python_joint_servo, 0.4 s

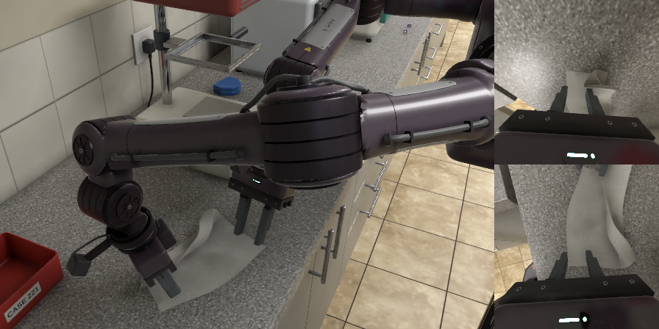R joints 91 -16 -108 72 -51 3 -79, 415 254 40, 6 37 -93, 98 -17 0, 35. L joints 101 55 -125 68 -75 32 -22, 487 417 40, -17 -26 -95, 84 -54 0, 35. Torso joints 795. Camera 144 852 647, 35 -74 -57, -90 -43 2
right.servo_j([1.595, -0.274, -1.884, 1.264, -0.889, 0.047, -1.384])
right.gripper.move(0.035)
left.servo_j([1.771, 0.963, -2.188, 1.181, -1.310, 0.566, -0.390])
left.gripper.move(0.035)
torso.move(0.795)

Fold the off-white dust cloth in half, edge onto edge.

right.servo_j([1.560, -0.282, -1.913, 1.246, -0.861, 0.030, -1.398])
left.servo_j([1.725, 0.963, -2.179, 1.178, -1.264, 0.553, -0.381])
